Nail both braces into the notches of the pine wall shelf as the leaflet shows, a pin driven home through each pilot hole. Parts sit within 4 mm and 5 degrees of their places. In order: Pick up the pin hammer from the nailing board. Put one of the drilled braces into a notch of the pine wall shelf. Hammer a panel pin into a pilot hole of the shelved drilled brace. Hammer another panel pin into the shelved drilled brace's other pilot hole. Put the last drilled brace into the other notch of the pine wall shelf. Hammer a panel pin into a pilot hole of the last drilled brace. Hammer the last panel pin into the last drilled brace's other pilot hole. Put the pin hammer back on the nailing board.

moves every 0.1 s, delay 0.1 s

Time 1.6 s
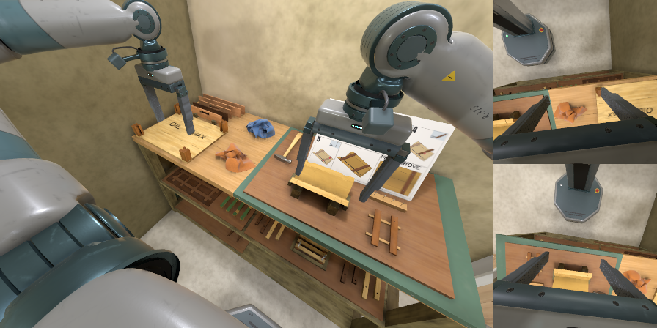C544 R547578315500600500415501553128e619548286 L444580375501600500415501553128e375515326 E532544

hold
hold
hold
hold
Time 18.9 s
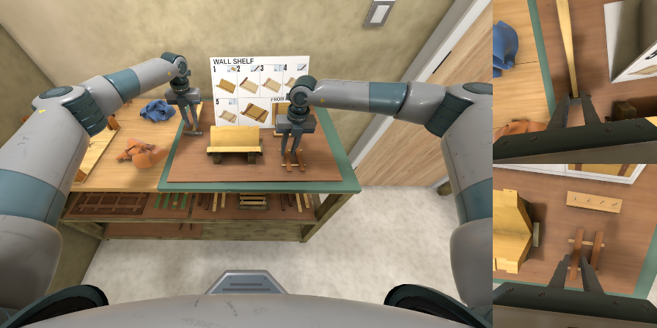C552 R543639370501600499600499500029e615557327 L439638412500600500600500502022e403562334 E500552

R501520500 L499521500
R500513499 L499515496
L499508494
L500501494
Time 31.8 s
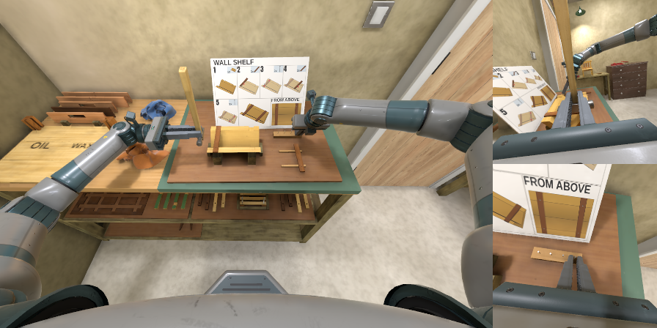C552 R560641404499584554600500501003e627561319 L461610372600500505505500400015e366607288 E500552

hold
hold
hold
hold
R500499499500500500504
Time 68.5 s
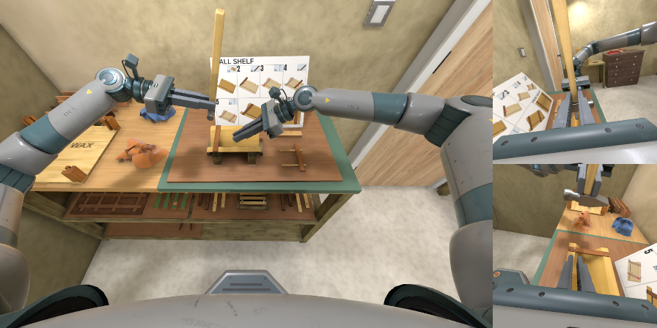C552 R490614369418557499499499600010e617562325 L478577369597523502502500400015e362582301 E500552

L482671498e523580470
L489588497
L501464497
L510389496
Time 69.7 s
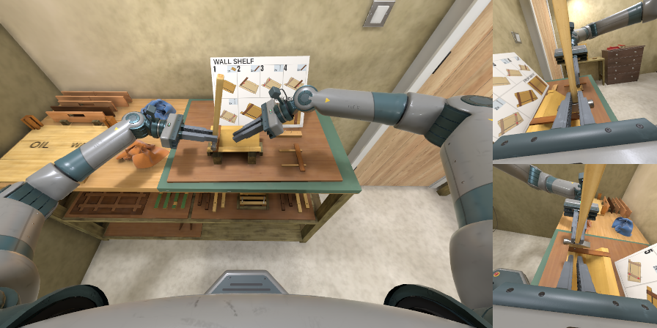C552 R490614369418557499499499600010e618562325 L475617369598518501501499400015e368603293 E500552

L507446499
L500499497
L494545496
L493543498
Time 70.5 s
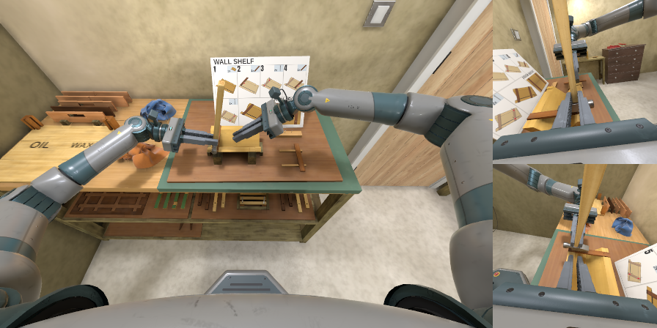C552 R490614368418557499499499600010e618562325 L475617369598521501501500400015e368603293 E500552

hold
hold
L504459500e493478510
L507413500
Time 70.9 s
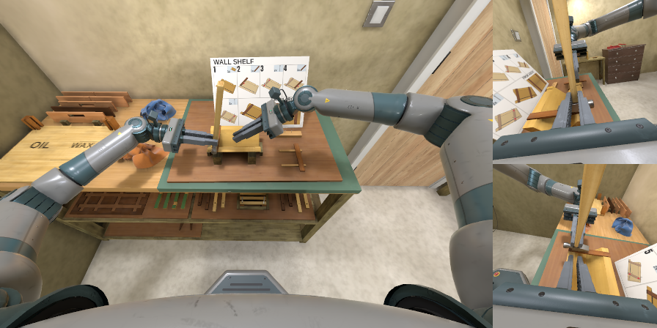C552 R490614369418557499499499600010e618563326 L475618369598520502502500400015e368603293 E500552

L510362500
L510361495
L503443494e496475510
L494548496e502523489
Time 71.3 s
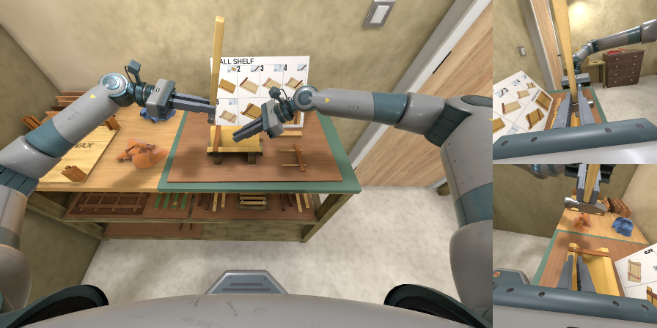C552 R490614368418557499499499600010e618562325 L478577369598522502502500400015e363585300 E500552

L488641499e512567473
L485676500e526583471
L492601497
L502477494
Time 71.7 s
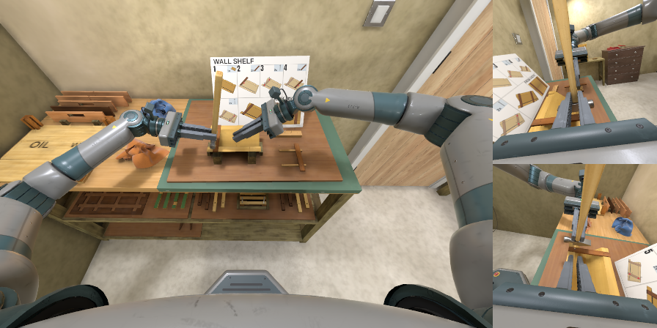C552 R490614369418557499499499600010e618562325 L474617369598519501501500400015e366599294 E500552

L508391494
L512335500e482420534
L509383499
L502491497
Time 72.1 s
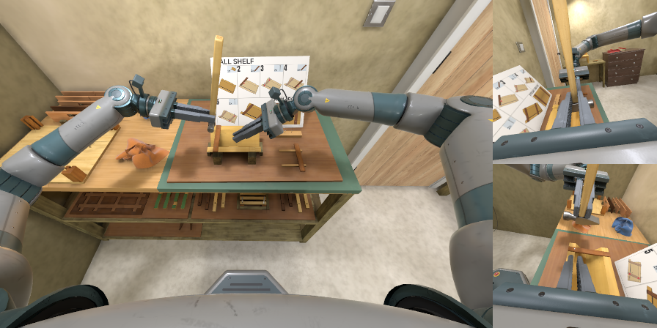C552 R490615368418557499499499600010e618563325 L476584368598522502502500400015e363589297 E500552

L494601497
L487664501e522580472
L488639502e523563480
L499527501e506510500
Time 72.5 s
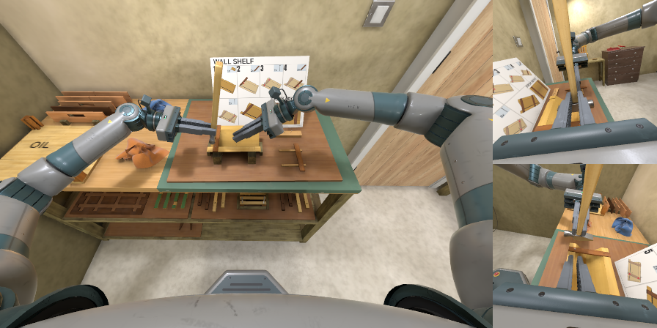C552 R490614369418557500499499600010e618562325 L474613369598520501501500400015e365596295 E500552

L508434501
L507450499
L501494500
L497539498
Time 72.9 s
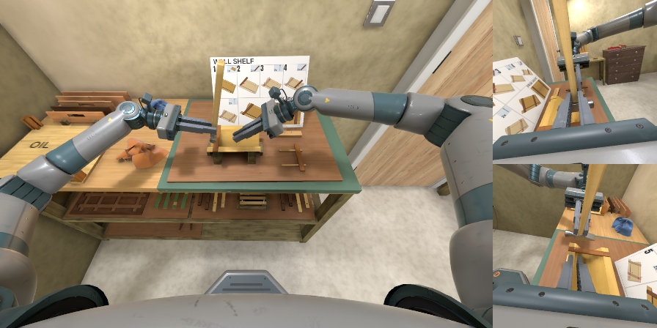C552 R490614369418557499499499600010e617562325 L475605370597522502502500400015e365595296 E500552

L497539498
R500499499 L499524498
L501513497
L501506498
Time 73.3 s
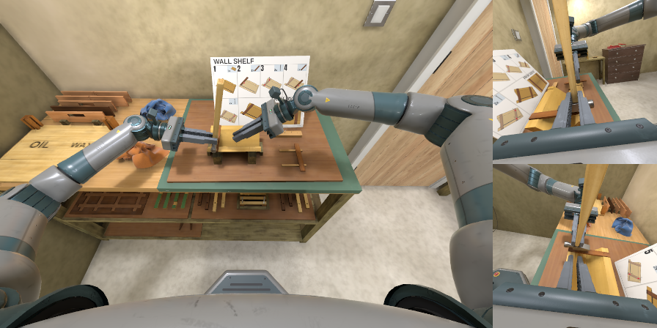C552 R490614368418557499499499600010e618562325 L475617369598521501501500400015e367601293 E500552

hold
hold
hold
R506500503499505499500 L500494498
R513501507498510498500 L500485499
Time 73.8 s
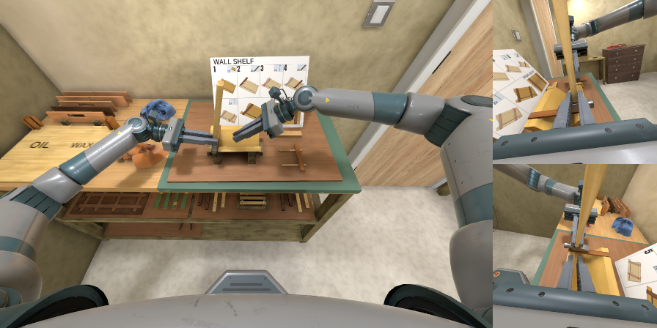C552 R490614369418557499499499600010e618562326 L474618369598520502502500400015e368602293 E500552

R524504513496518496500e512469495 L495476509500500499500
R532505517495524494505e512456494 L490472521500499495500e507493514
R536506519494527493500e507447496 L484480533500499492500
R536506519494527494500e501445497 L481489540500498491500
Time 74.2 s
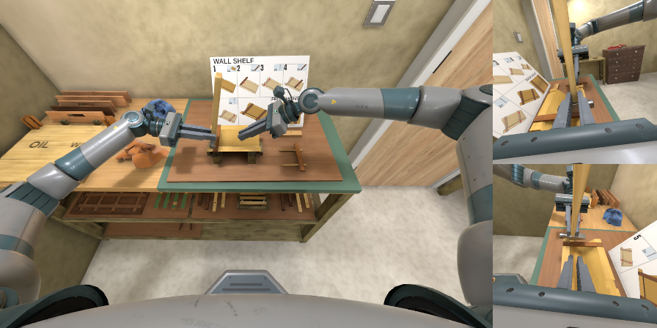C552 R496615372421561511516503599012e621553324 L473612372598519502502500400015e367600295 E500552

R535506517494525494500e499453497 L480496543501498491500
R534506515494524495500e502470495 L480497542501498492500
R534504514495524495500e508493493 L481495541501498492500
R536505515494526494500 L484496537500498493500
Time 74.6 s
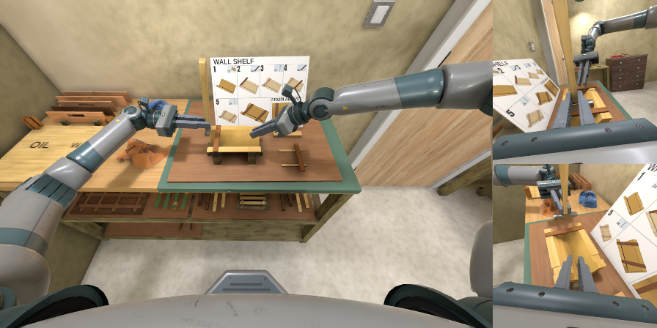C552 R508618379432567529545507589015e623538322 L466610386600509503503500400015e375602302 E500552

R539505518494528493500 L487497532500498494500
R544507521493531493500 L492498522500499495500
R546508520494532493504e502508499 L495499511
R547508518494533493500e499504501 L499499503
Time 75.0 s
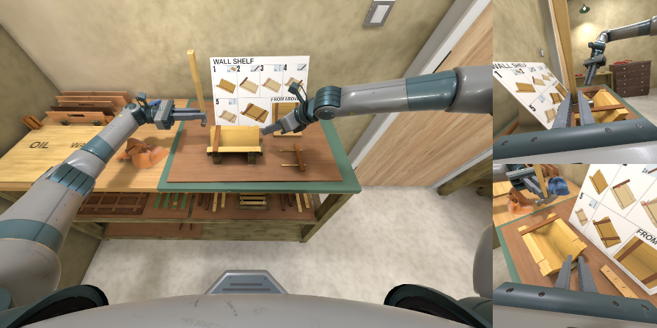C552 R521620385449574543571509570015e627540319 L461609398600501505505500400015e383601310 E500552

R548507517494533492500e495500504
R548506517493533492500e492497506
R548507517493533492500e488497509
R543510517493530493500e485498511
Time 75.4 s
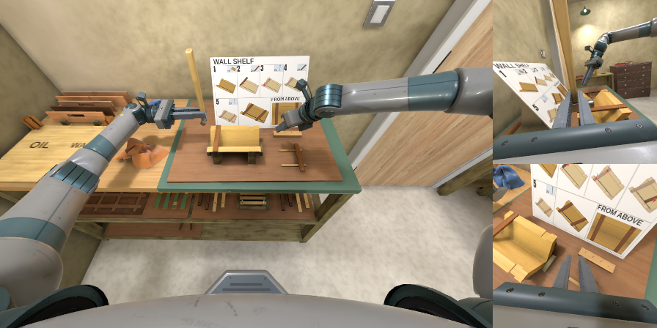C552 R537623392474581552593506537019e627541319 L460609399600500505505500400015e385601311 E500552

R537514516494526494503e484502512
R526521515496519495500e483507513
R516527514497512497497
R507529512
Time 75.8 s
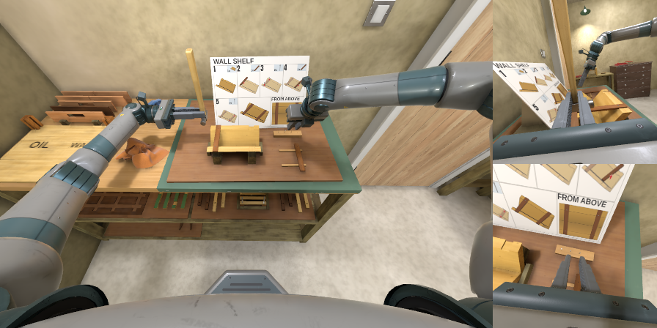C552 R551628398496586551600501506022e623541322 L460609399600500505505500400015e385601311 E500552

R503528510500502499500
R500520506
R500511503
hold
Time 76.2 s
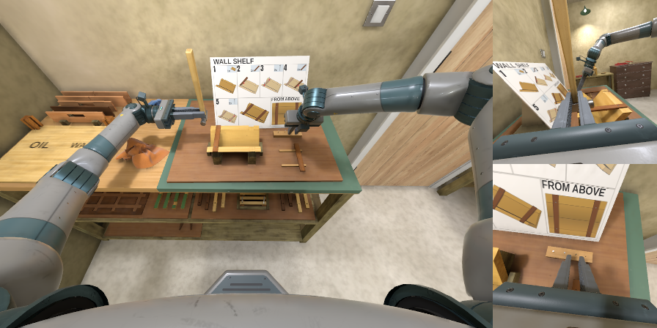C552 R552638401500587549600500501019e619546325 L460609399600500505505500400015e385601310 E500552

R500499499500500500503
hold
R500499499500500500497
R500499499
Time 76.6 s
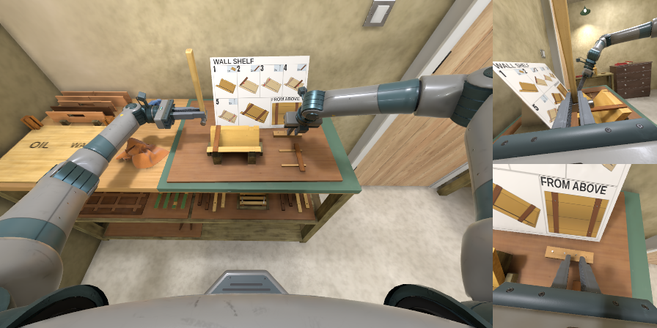C552 R552639402500587550600499501022e619547325 L460609399600500505505500400015e385601311 E500552

hold
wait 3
R501499499500500500503
L500497499
R501499499500500500497
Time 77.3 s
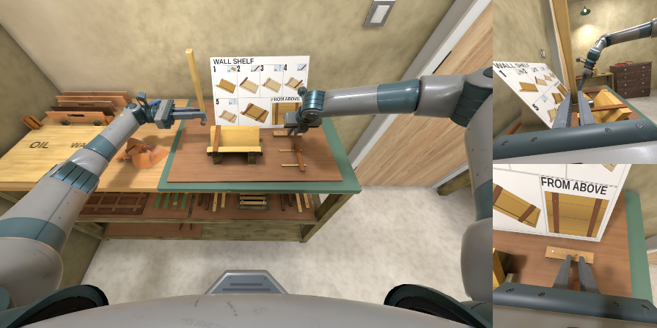C552 R552639402500587550600499501022e619547325 L460609399600500505505500400015e385601311 E500552

hold
hold
hold
hold
R501499501502500500497
